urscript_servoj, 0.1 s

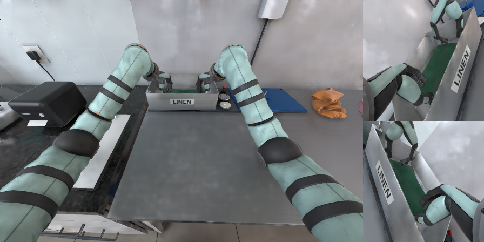R joints 84 21 -11 71 67 -107 39, 715 -76 68, 9 4 -100, 90 43 10, 24, tips 13 21 104, 18 58 105, 4 58 105. L joints 86 29 -22 71 74 -100 41, 717 83 69, 9 -4 -99, -90 43 -10, 26, tips 12 -21 104, 18 -60 105, 3 -58 105. Torso joints 131. Base. Head 1 27. Camera 235 2 350, 72 2 -69, 2 -100 -1
servoj([1.4719, 0.3580, -0.1851, 1.2324, 1.1642, -1.8650, 0.6864]) # right
rq_move(179) # right
set_thumb([0.013, 0.021, 0.104]) # right
set_index([0.018, 0.058, 0.105]) # right
set_middle([0.004, 0.058, 0.105]) # right
servoj([1.5020, 0.4982, -0.3765, 1.2342, 1.2961, -1.7399, 0.7211]) # left
rq_move(174) # left
set_thumb([0.012, -0.021, 0.104]) # left
set_index([0.018, -0.060, 0.105]) # left
set_middle([0.003, -0.058, 0.105]) # left
set_torso([0.131])
set_base([0.000, 0.000, 0.0000])
set_head([0.0247, 0.4734])

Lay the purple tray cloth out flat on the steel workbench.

servoj([1.4652, 0.3656, -0.1767, 1.2828, 1.1815, -1.8961, 0.7172]) # right
rq_move(177) # right
set_thumb([0.012, 0.021, 0.104]) # right
servoj([1.5002, 0.5123, -0.3686, 1.2781, 1.3098, -1.7615, 0.7492]) # left
rq_move(177) # left
set_thumb([0.013, -0.020, 0.104]) # left
set_index([0.018, -0.058, 0.105]) # left
set_middle([0.004, -0.058, 0.105]) # left
set_base([0.000, 0.000, 0.0001])
set_head([0.0266, 0.4745])
